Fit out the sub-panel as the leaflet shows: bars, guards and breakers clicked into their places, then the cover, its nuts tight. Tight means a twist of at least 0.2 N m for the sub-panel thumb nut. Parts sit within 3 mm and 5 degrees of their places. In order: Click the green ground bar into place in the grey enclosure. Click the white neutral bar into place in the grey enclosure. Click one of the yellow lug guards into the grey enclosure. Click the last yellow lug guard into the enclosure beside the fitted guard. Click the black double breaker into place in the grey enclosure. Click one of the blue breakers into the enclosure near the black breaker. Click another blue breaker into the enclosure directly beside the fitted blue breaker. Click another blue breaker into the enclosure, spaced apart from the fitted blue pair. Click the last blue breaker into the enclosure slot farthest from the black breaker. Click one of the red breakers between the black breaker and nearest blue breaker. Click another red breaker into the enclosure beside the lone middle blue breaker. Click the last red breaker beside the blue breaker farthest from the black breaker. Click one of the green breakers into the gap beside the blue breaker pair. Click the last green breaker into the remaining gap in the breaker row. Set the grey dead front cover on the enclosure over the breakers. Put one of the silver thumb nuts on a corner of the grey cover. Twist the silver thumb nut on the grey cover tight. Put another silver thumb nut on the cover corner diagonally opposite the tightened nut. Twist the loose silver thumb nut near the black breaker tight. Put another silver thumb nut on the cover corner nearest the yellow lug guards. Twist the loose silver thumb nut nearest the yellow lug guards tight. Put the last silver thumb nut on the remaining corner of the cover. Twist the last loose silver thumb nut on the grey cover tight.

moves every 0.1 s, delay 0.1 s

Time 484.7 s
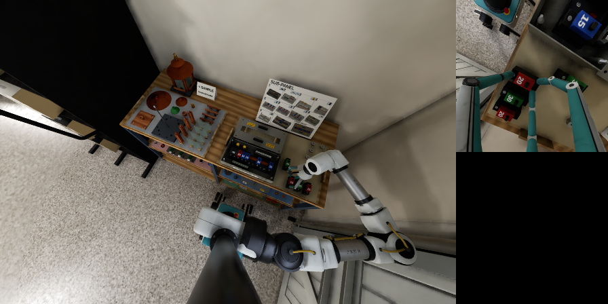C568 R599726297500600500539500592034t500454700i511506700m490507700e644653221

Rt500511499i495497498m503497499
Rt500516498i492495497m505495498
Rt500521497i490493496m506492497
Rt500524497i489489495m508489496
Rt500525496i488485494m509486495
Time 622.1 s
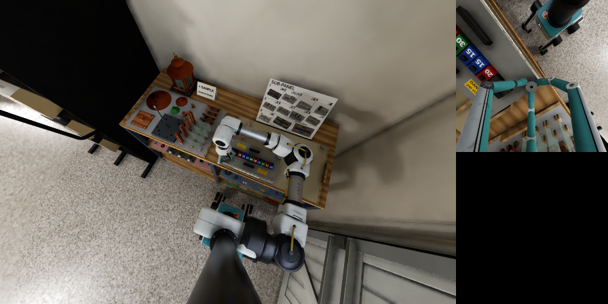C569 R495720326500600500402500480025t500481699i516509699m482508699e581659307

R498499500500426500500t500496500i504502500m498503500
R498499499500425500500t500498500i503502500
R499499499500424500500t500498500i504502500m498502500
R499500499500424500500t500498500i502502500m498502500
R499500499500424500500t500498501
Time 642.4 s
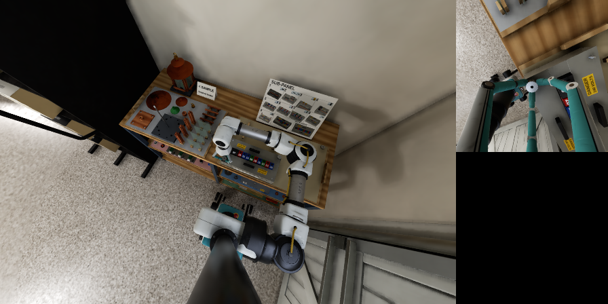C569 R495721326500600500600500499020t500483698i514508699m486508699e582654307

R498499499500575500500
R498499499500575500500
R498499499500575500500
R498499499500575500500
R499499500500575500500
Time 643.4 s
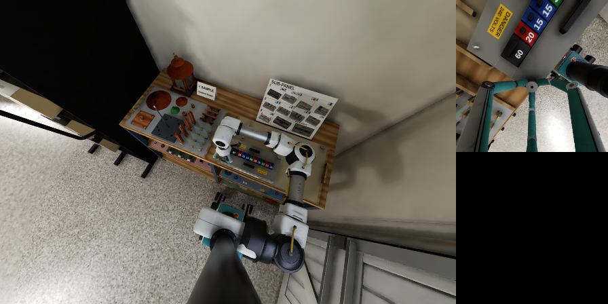C568 R495721326500600500452500412020t500483698i514508699m486508699e581657307

R499499500500575500500
R499499500499575500500
R499499500499571500500
R499499499500552500500
hold
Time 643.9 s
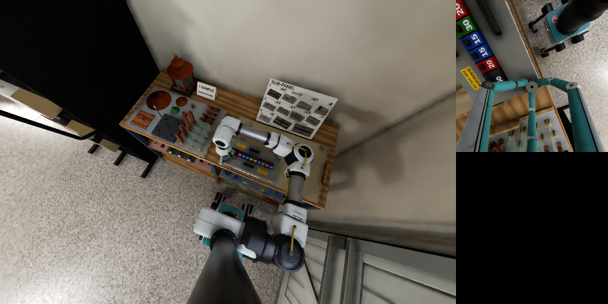C568 R495721326500600500400500493020t500483698i514508699m486508699e581659307

R499499499500513500500
Rm520489492
hold
hold
R498499499500498500500t500510497i485492494m515491494
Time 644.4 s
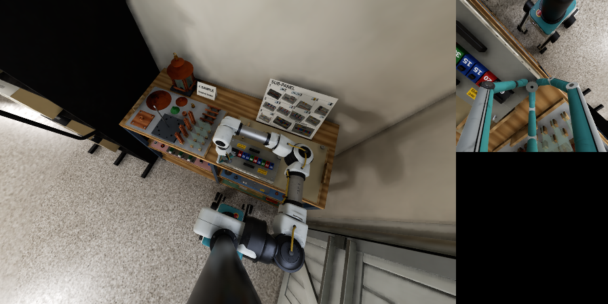C569 R495721326500600500401500511020t500483698i514508699m486509699e581660307

R498499499500493500500t500503499i495497498m505497498
R498499499500475499500t500499500i501500500m499500500
R499499500500454499500t500499500i501501500m499501500
R499499500500438500500t500498500i502501500m499502500
R499499500500431500500t500498500i502501500m499502500
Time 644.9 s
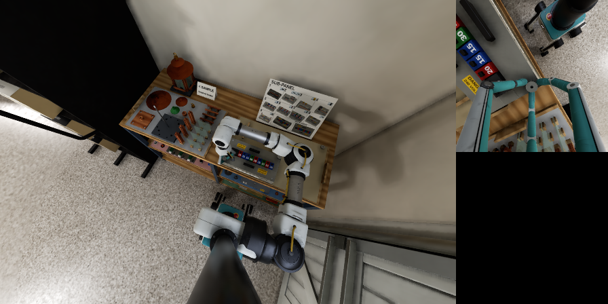C569 R495721326500600500404500471025t500481698i516510699m483509699e581658307

R499499499500428500500t500495500i505502500m496503500
R499499499501427500500m495502500
R499499499500426500500t500497501
R499499499500426500500t500499501i502501501
R499500500500426500500t500499501
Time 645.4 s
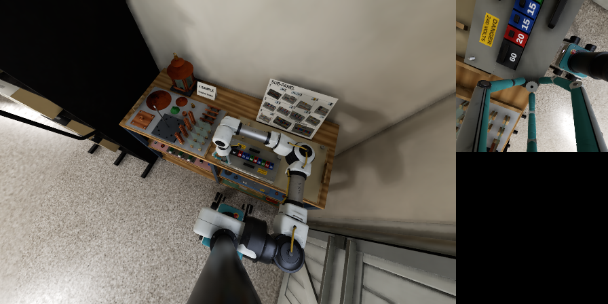C568 R495721326500600500472500404036t500476699i521512699m479512699e581656307

R499500500500426500500m500501500
R499499499500426500500
R499499499500426500500
R499499499500426500500
R499499499500426500500
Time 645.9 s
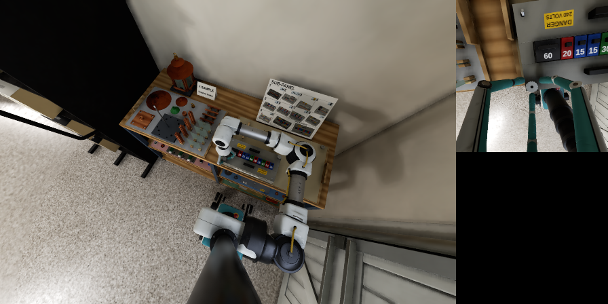C569 R495721326500600500567500426037t500475700i522513700m479513699e581654307

R499499500500426500500
R498499500500426500500
R498499500500426500500
R498499499500426500500
R499500499500426500500
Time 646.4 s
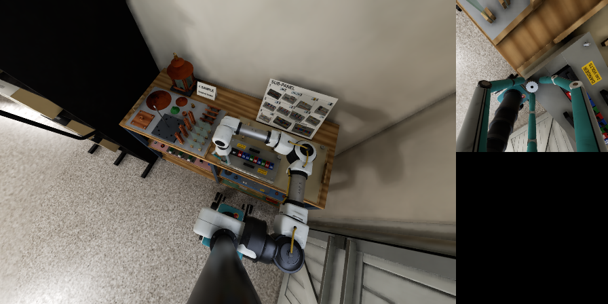C569 R495721326500600500598500519037t500475700i522513700m479513699e581653307

R499500499500426500500
R499500500500426500500
R499499500500426500500
R499499499500427500500
R499499499500430500500
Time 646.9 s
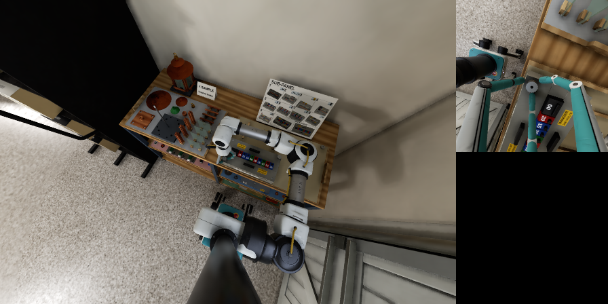C569 R495721326500600500536500593037t500475700i522513700m479513699e582652307

R499499499500449500500
R499499499500470500500
hold
hold
hold
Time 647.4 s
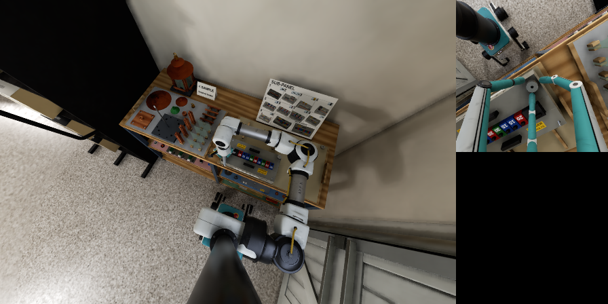C569 R495721326500600500491500600037t500475700i522513700m479513699e582652307

hold
R498499500500501500500t500503500i497498500m501499501
R498499500500502500500t500509500i492495500m506496501
R498499500500503500500t500511500i490494500m510494500
R499499500500504500500t500505499i493496498m507496498
R499499500500505500500t500509496i488493495m511493495
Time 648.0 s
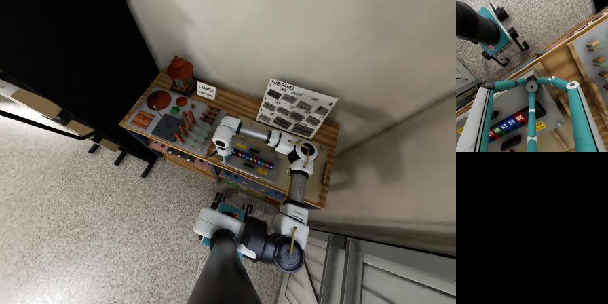C568 R495721326500600500493500600023t500482700i515509700m484509700e582652307

R499500500500510500500t500514494i482490492m517490492
R499499499500526500500t500515495
R499499499500544500500m516490494
R499499499500558500500i482491493
R499499500500564500500i481490492m516489493
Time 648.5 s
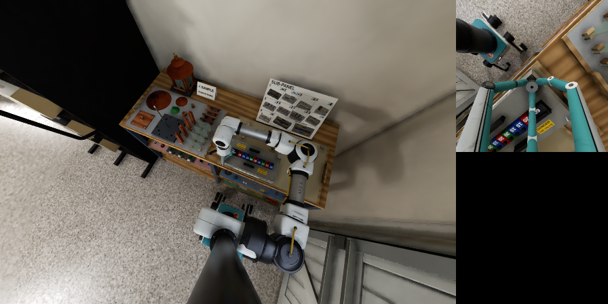C569 R495721326500600500525500597020t500483699i515508699m486509699e582652307

R499499500500566500500m516488493
R499499499500567500500t500515495i480490492
R499499499500568500500m517488493
R499499499500568500500
R499499499500568500500
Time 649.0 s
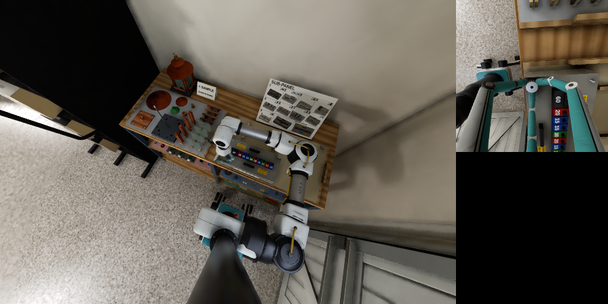C569 R495721326499600500592500539020t500484699i514508699m486509699e582653307

R499499499500567500500e498506500
R498499499500567500500
R498499499500567500500
R498499499500568500500
R498498499500568500500
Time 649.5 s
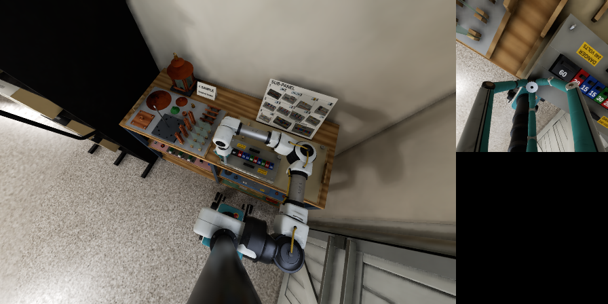C569 R495721326500600500587500450020t500484699i514508699m486509699e582655307

R498498499500568500500
R498499500500568500500
R499499500500568500500
R499499500500564500500m516487493
R499499500500547500500
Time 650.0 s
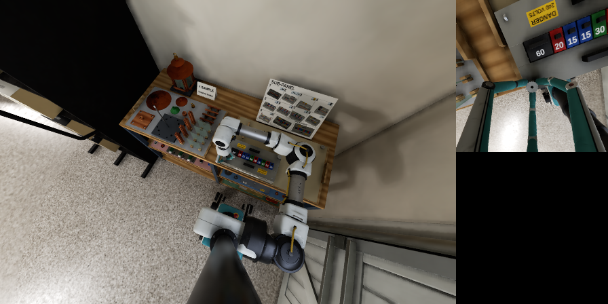C569 R495721326500600500511500401020t500484698i515507699m487510699e581656307

Ri478491492m514485493
R499498499500512500500
Ri477494492m512483493
hold
hold
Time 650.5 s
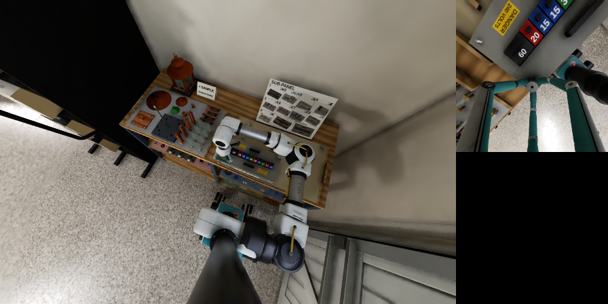C569 R495721326500600500480500402020t500484698i516505699m487511698e581657307

R499499500500499500500t500511496i482496494m510488495
R499499500500495500500t500504499i494498499m503496499
R499499499500480500500t500499500i501500500m500501500
R499499499500466499500t500499500i501500500m499501500
R499499499500469499500t500498500i501501500m498501500
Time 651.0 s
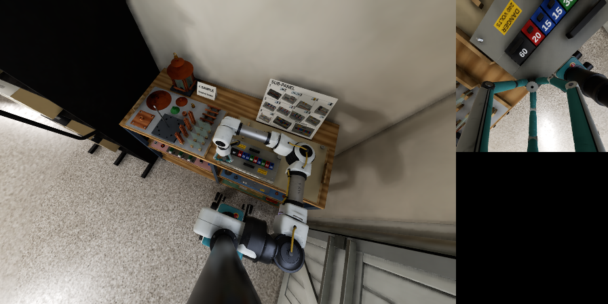C569 R495721326500600500491500400023t500482699i517507700m486511699e582656307

R498499500500480500500t500498500i502501500
Rt500494500i505503500m496502500
R499499500500497500500i504504500m495501500
R499499499i503504500
Rt500499501m497500501
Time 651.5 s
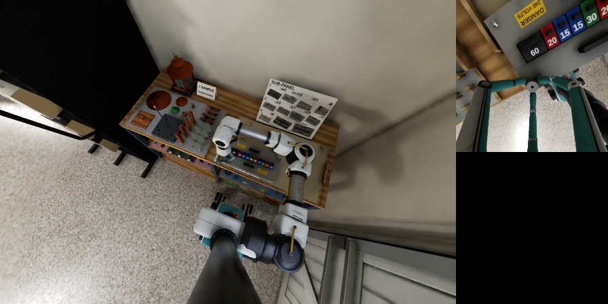C569 R495721327500600500514500401035t500476699i522511700m481513699e581656307

Rt500501501i496499500m501498501
Rt500507500i491496500m507495500
Rt500507500i494497500m505496500
Rt500508498i491495497m510494497
Rt500516494i480489491m520488491
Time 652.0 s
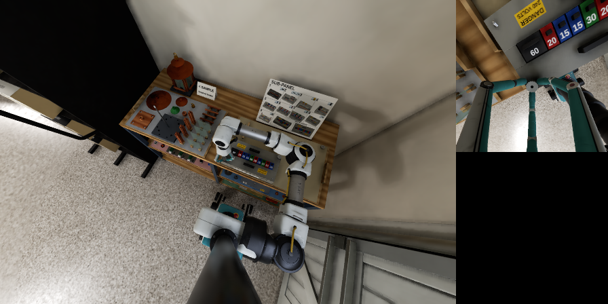C568 R495721326500600500514500401024t500482699i516509700m484509700e581656307

Rt500523491i470483486m530483486
Ri472483487
hold
Rt500517494i477485489m525487489
Rt500519493i475484488m527485488
Rt500522492i471482486m530484486
Rt500525490i468480483m534482483
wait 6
R498498499500502500500
R498498498500504500500
R498498498500505500500
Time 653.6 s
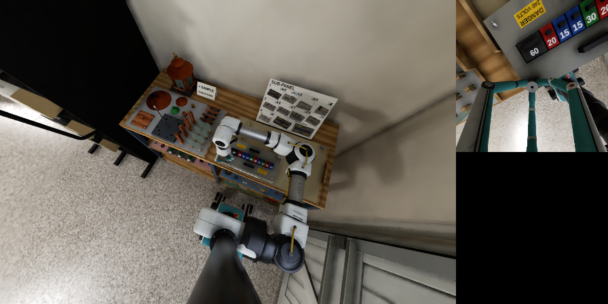C569 R495721326500600500512500401019t500484698i514509698m486508698e581656307

R498498498500505500500
R498498499500506500500
R499498499500506500500
R499498499500506500500
R499498499500506500500
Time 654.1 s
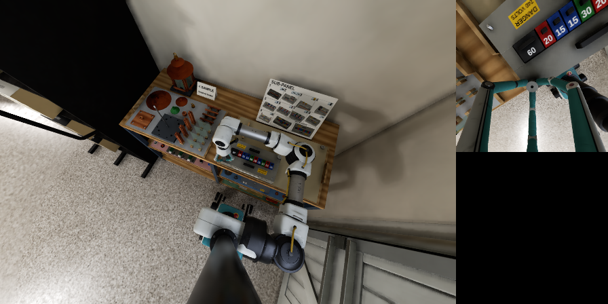C569 R495721326500600500504500400019t500484698i515507698m487509698e581656307

R499498499500506500500
R499498499500506500500
R499498499500506499500i466483484m531480484
R499498499500507499500
R499498499501507500500
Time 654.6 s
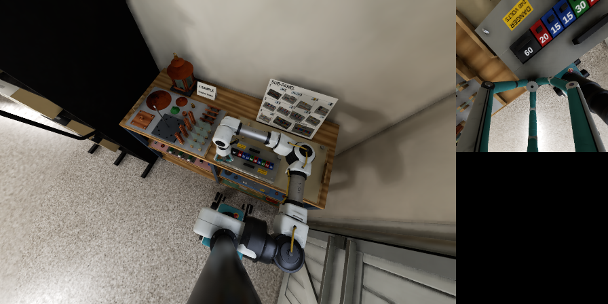C569 R495721326500600500495500400019t500484698i516506698m488510698e581656307

R499498499501507500500i465485484m530479484
R499498499500506500500
R499498499500506500500i464486483m529477484
R499498499500506500500
R499498499500507500500
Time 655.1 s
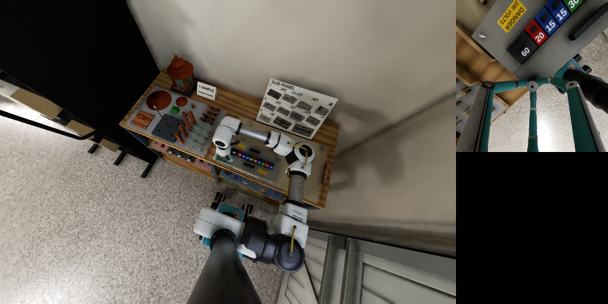C569 R495721326500600500487500401019t500484698i516506699m489510698e582656307

R499498499500507500500i463487483m528476484
R499498499500507500500
R499498499500507500500i462489483m527475484
R499498499500506500500
hold
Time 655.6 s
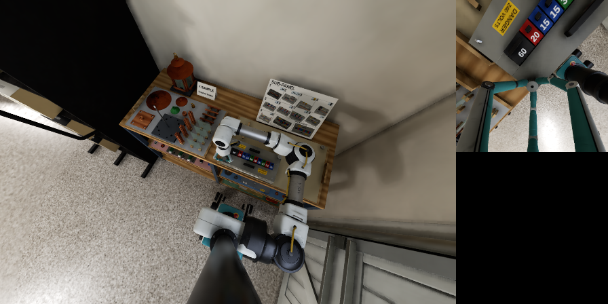C569 R495721326500600500478500402019t500484698i516506698m489510698e582656307

R499498498500503500500i462490483m527474484
hold
Ri461490483m526473484
hold
hold
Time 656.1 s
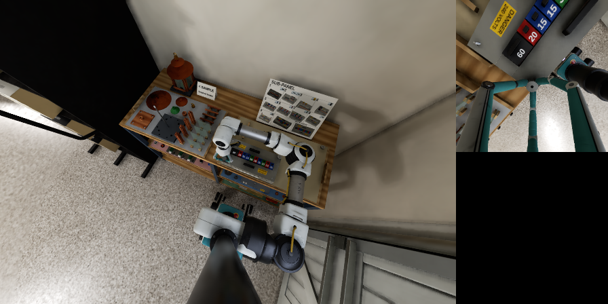C569 R495721326500600500476500403019t500484698i515507698m488509698e582657307

R499498499500502499500
R499498499500504499500t501524490i462491483m527473483
R499498499500506500500
R499498499500506500500
R499498499500507500500
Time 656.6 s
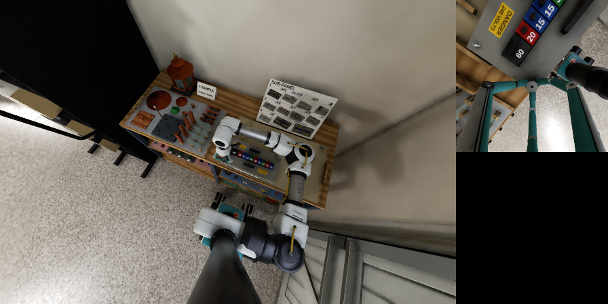C569 R495721326500600500472500404019t500484698i515507698m487509698e581656307

R499498499500506500500
R499498499500505500500
hold
Rt501524491i462491483m527472483
hold
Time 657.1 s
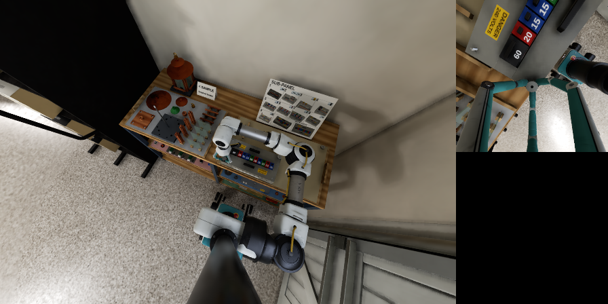C569 R495721326500600500467500406019t500484698i515507698m487509698e582657307

hold
R499498499501503500500
R498498499501504500500
R498498499500505500500
R499498499500506500500
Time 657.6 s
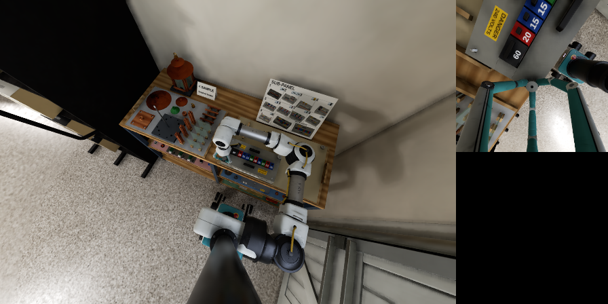C569 R495721326500600500464500407019t500484698i514508698m487509698e582657307

R499498499500506500500
R499498499500506500500
Rt501524491m526471483
hold
hold
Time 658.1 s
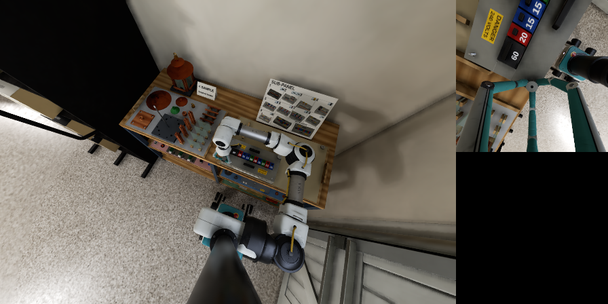C569 R495721326500600500459500409019t500484698i514508698m487508698e582657307

hold
R499498499500499499500t501513496i480494493m514486493
R499498499500497499500t500501500i500500501m501500500
R499498499500496500500t500499500i501501500m500501500
R499499499500495500500t500499500i501501500m499501500
R499499499t500499499i501501499m499500499
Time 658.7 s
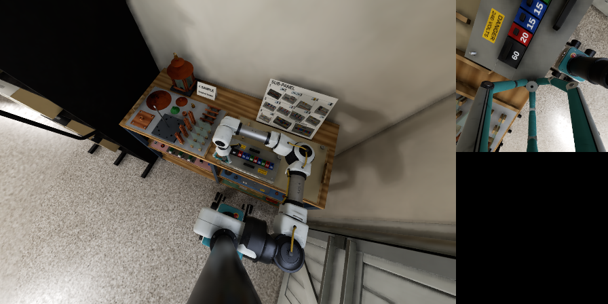C569 R495721326500600500462500407024t500481698i516509699m485510699e582657307

Rt500498500i502501500m498500500
Rt500496500i503502500m497501500
Rt500497500
Rt500498500i503502500m496502500
Rt500499501m496502500
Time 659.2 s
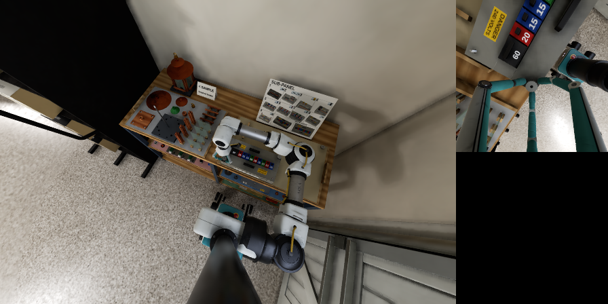C569 R495721326500600500464500407030t500477698i519511699m482511699e581657307

Rt500498501i502501500
Rt500498501
hold
R499500500
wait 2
R500489500t500498500i502502500m498501500
R504479500501499500500
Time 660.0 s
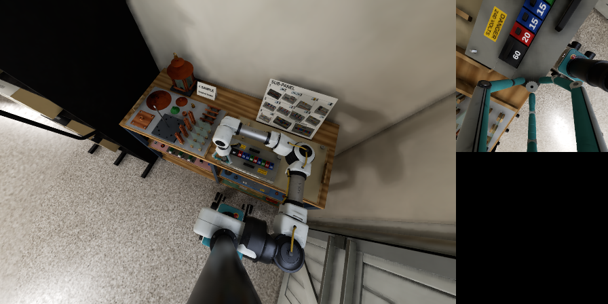C569 R495721326500600500464500407037t500475699i521512699m478513699e581656307

R519471503501497500500t500498500
R535469505500494500500
R552475507500488500500
R563481509500482500500
R569488509500477499500
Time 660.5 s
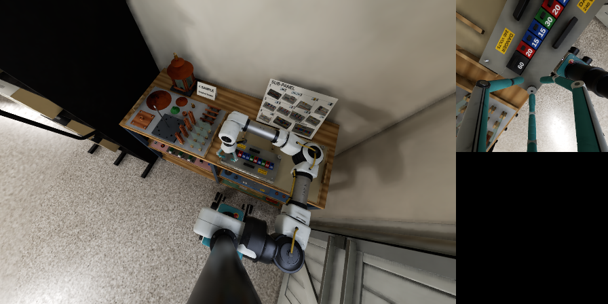C569 R507711328499600500472500404042t500473699i523514699m477514699e594651302

R571493510500474499500
R571496510500472499500
R571498510500471499500
R572499510500471499500
R572499510500472499500
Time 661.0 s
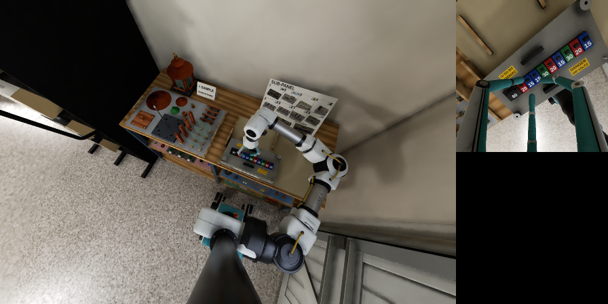C568 R535709333499600500509500400042t500473699i523514699m477514699e613651288

R572499511500472499500
R572499511500471499500
R572499511500471499500
R572499510500471500500
R572499510500471500500
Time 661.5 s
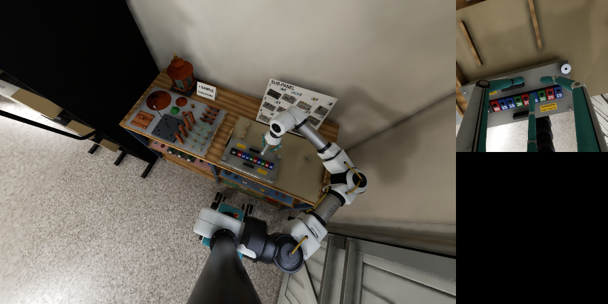C568 R564709338500600500546500411042t500473699i523514699m477514699e626651273

R572499510500471500500
R572499510501471499500
R572499510501472499500
R572498510501472499500
R572498511500471499500
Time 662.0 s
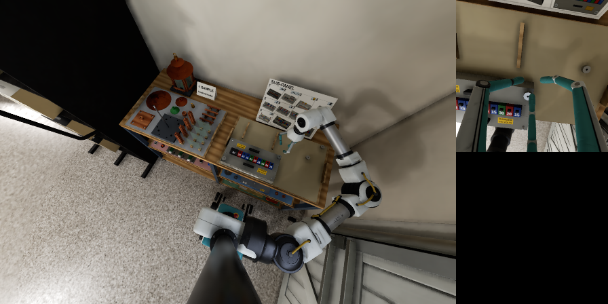C568 R593709343499600500577501436042t500473699i523514699m477514699e633651263

R572498511500471499500
R572499511500471499500
R572499510500471499500
R572499510501471500500
R572499510501471500500
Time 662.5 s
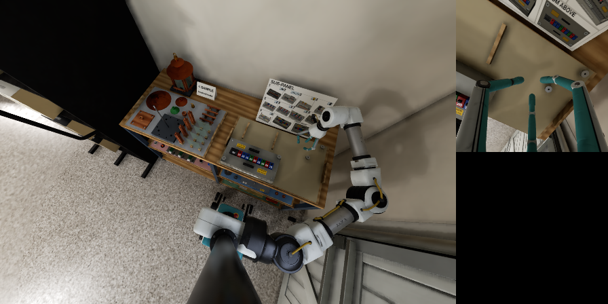C568 R622709348499600499595501470042t500473699i523514699m477514699e634649260

R572500510501472499500
R572502510501474499500
R569506510500477499500
R562517508500483499500
R550530506500489498500
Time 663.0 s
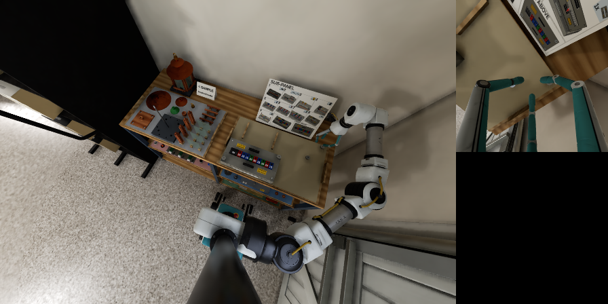C568 R651711352498600500600502505042t500473699i523514699m477514699e630648267

R532540503
R516543501
R506538499
R501531499
R499519499
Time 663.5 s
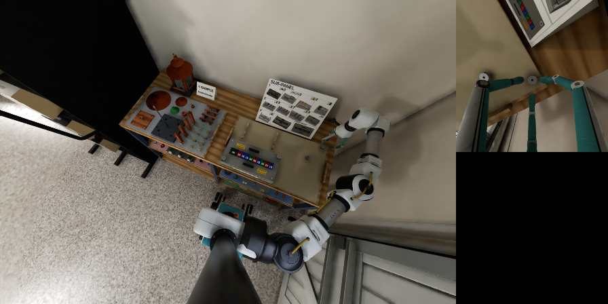C568 R662726354499600499599501512042t500473699i523514699m477514699e627654271

hold
R497502499501500500500
hold
R498499499
hold
